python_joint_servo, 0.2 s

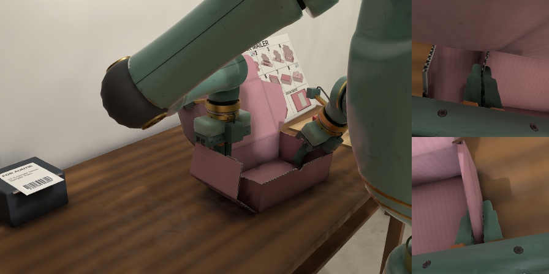R joints 25 18 -69 103 25 -92 88, 389 -23 27, 53 10 -84, 19 -98 0, 9. L joints 41 43 -66 109 84 -106 101, 371 204 57, -1 0 -100, 16 -99 0, 2. Torso joints 390. Base. Camera -317 619 463, 81 -44 -38, -48 -88 0
right.servo_j([0.436, 0.309, -1.196, 1.806, 0.429, -1.609, 1.535])
right.gripper.move(0.009)
left.servo_j([0.718, 0.756, -1.151, 1.903, 1.466, -1.841, 1.760])
left.gripper.move(0.002)
torso.move(0.390)
base.move(0.000, 0.000, 0.000)

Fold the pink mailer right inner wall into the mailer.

right.servo_j([0.433, 0.299, -1.206, 1.765, 0.402, -1.579, 1.541])
right.gripper.move(0.008)
left.servo_j([0.715, 0.753, -1.151, 1.895, 1.466, -1.834, 1.748])
left.gripper.move(0.000)
